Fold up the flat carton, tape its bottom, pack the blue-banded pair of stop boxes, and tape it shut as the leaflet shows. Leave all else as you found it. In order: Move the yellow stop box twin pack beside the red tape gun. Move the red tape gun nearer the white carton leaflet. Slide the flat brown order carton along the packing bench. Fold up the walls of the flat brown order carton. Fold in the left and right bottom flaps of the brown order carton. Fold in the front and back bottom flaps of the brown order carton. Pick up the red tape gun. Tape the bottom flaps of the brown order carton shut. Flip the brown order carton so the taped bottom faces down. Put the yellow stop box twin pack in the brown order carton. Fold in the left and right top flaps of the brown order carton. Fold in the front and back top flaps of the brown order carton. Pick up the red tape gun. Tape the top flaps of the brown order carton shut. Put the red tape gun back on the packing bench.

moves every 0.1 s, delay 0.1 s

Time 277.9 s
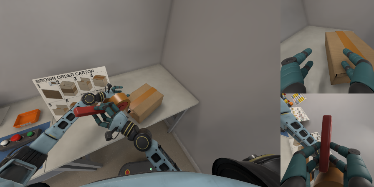C549 R457584305416479550544420541015t519481631i519511628m481510628r481480632e556617226 L471623356576539552558497418076t519546631i519454631m481454631r481547631e399600258 E494550

R540461539484500517500e480498502 L501504500r500491501
R545471543486500515500e488501511 L501501500
R549480546487501514500e494503517 L501497500
R550484547488501514500t499533481i500463475m500464475r500550460e498505522 L501494500
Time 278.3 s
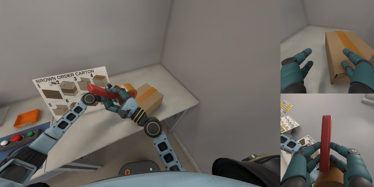C549 R469573317420473554557439554015t519481631i519511628m481511629r481480632e550617226 L471623356575540552558497418076t519546631i519454631m481454631r481547631e399600258 E494550

R551485547487501514500 L501491500
R551485546488501514500 L501489499r500497500
R551487545488501514500i500462474m500463473r500549459 L500489499r500505500
R552490546487501514500i500461473m500461472 L499489500r500507499
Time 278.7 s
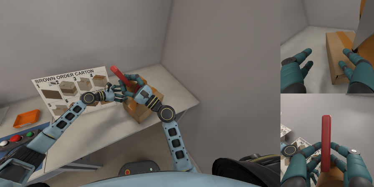C549 R486568331425469558566457562015t519482630i519513629m481513630r481482631e549618233 L471620356575541552558499418076t519546631i519454631m481454631r481539632e398599257 E494550

R552495547487501514500t500531482i500460472m500460471 L498490502
R552499548487501514500e501500531 L497491503
R551503547487501514500e502499530 L496493504
R552506547487501514500e503499531 L496493504r500501500
